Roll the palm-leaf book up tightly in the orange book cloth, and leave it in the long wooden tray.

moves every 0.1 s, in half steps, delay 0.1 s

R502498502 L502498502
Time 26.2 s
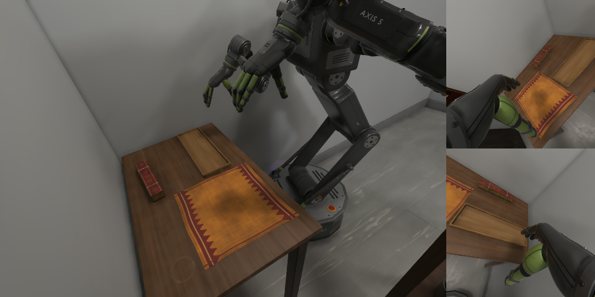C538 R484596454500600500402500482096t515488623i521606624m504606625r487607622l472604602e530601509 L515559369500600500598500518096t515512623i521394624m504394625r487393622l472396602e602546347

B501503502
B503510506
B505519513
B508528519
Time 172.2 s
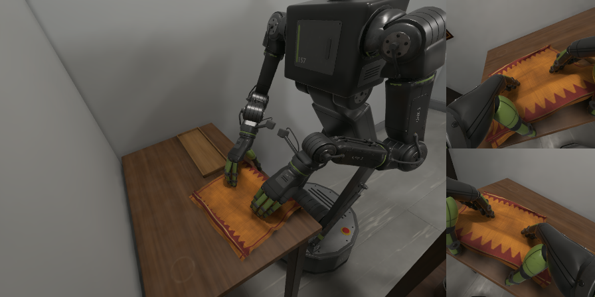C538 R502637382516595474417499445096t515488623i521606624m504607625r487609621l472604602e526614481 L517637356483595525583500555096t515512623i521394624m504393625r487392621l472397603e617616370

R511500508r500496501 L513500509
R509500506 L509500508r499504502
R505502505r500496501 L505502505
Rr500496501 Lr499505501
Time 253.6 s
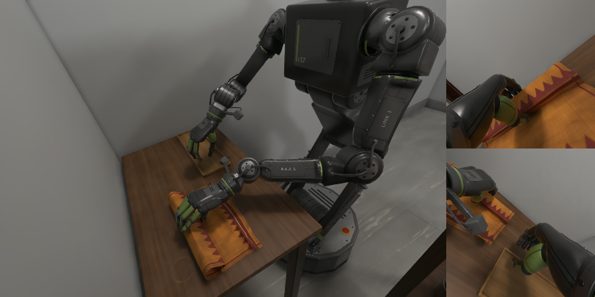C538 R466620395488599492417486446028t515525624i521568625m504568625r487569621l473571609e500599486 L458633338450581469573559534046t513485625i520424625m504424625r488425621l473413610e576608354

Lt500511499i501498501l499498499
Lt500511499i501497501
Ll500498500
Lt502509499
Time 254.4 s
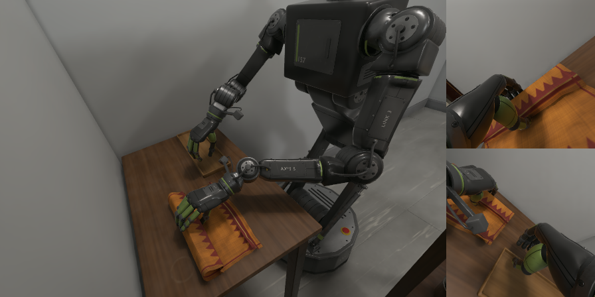C538 R466620395488599492417486446028t515525624i521568625m504568625r487569621l473571609e500599485 L457632337450581469573559534053t513492624i521423626m504424625r488424621l473413610e576608354

Ll500501500
Lt502508500l501502501
L505504503503498496500
L505502503506498491500
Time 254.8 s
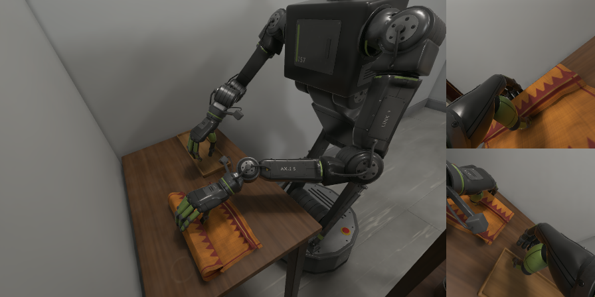C538 R466620395488599492417486446028t515525624i521568625m504568625r487569621l473571609e500599485 L457632337450581469573559534054t514492624i521423626m504424625r488424621l472412609e576608354

L504500503509500485500l500498499
L504496501512500482500e483482472
L504492499512500480500t501506500
L502490500512500480500t500504500l500500501
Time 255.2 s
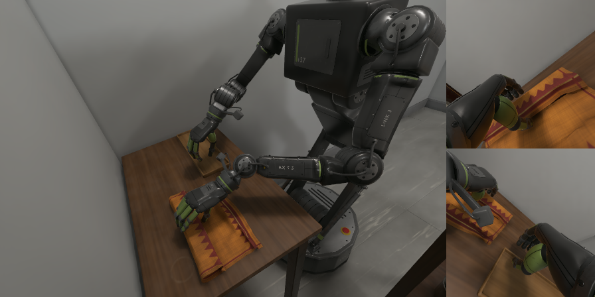C538 R466620395488599492417486446028t515525624i521568625m504568625r487569621l473571609e500599486 L458632338458587474578549539059t515497624i521423626m504424625r488424621l473412609e574606350

L502488500512502482500l500502501
L502500500497500505500l500501500
L502502500l499498499
Ll500498499
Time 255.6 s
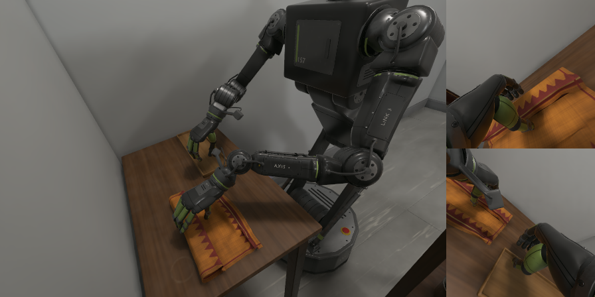C538 R466620395488599492417486446028t515525624i521568625m504568625r487569621l473571609e500599485 L458631337465591478582541541063t515501624i521423626m504424625r488424621l473414610e572604348

hold
hold
L500498500500500498500t500493500i500490500m500489500r500488500l499495499
L500496500503500495500
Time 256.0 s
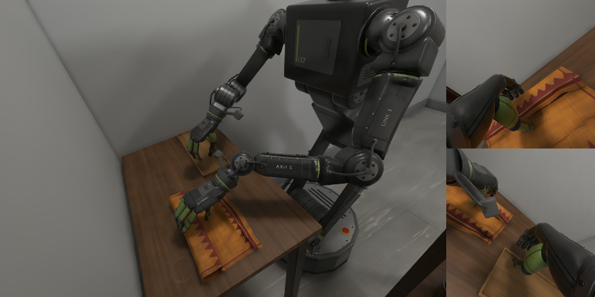C538 R466620395488599492417486446028t515525624i521568625m504568625r487569621l473571609e500599485 L459632338463590477581543540063t515501624i521422626m504424625r488424621l474415610e572604349

L498494500508498491500
L496494497511496486500
L493496496512496480500
L491496496515498476500
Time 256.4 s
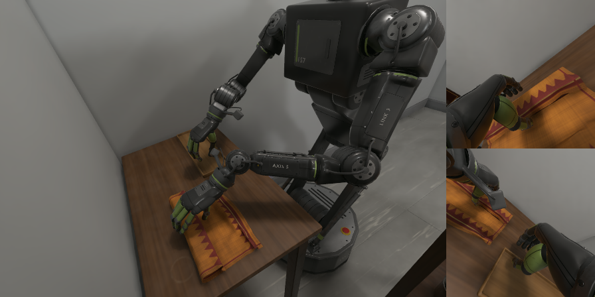C538 R466620395488599493417486446028t515525624i521568625m504568625r487569621l473571609e500599485 L458631337470594481583535543066t515494624i521413626m504413625r488412621l473411609e569602348

L493496496517498477500
L495498495515498476500
L495502497515500476500
L495502497515498476500
